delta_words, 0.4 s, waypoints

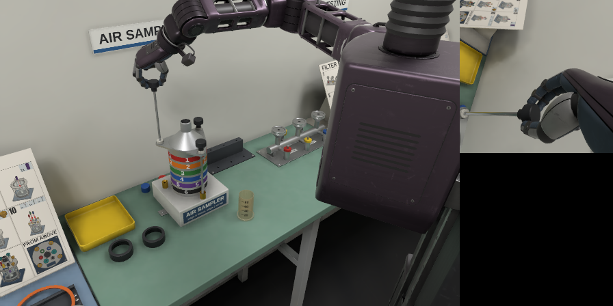R -185 318 811, -5 91 42, -99 0 -12, 21, tips 13 22 104, 20 55 105, 5 56 105, -9 35 47, -18 36 43. Base. Camera 1487, 1 54 84, 100 -1 0

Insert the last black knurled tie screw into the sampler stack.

R right 1 down 77 tipaway 0 close 15t502520493i498489496m500490496r500499500l500500500
